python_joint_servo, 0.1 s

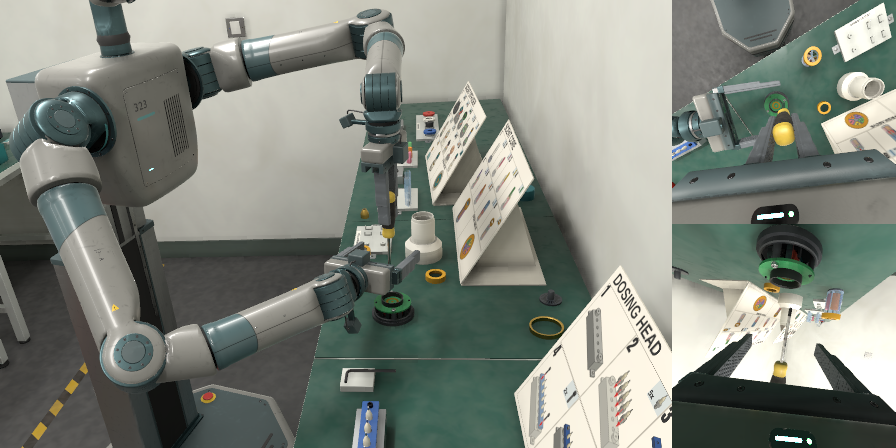R joints 37 29 -55 94 -66 39 -70, 589 67 144, 9 98 -17, -100 9 0, 116. L joints 99 25 -102 101 97 -80 -110, 592 79 227, 0 0 -100, 9 100 0, 29. Torso joints 768. Base. Camera 963 -1026 780, -37 82 -44, 93 37 -9
right.servo_j([0.651, 0.503, -0.955, 1.638, -1.160, 0.681, -1.215])
right.gripper.move(0.116)
left.servo_j([1.733, 0.434, -1.785, 1.765, 1.686, -1.404, -1.923])
left.gripper.move(0.029)
torso.move(0.768)
base.move(0.000, 0.000, 0.000)

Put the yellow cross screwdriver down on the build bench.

right.servo_j([0.629, 0.482, -0.895, 1.676, -1.100, 0.674, -1.240])
right.gripper.move(0.076)
left.gripper.move(0.000)
